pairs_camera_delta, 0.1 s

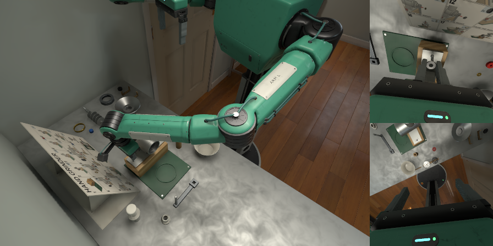R -44 -305 706, -2 63 77, -58 -64 51, 110. L -213 127 829, 4 58 82, -77 -50 39, 21. Base. Camera 864, 2 -63 -77

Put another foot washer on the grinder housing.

R: position x=+0 y=+0 z=+0 | L: position x=+3 y=+3 z=+12 rotation rx=+0.1 ry=+0.1 rz=+0.1 grip=-21 | base forward=+0 left=+0 turn_left=+0.0
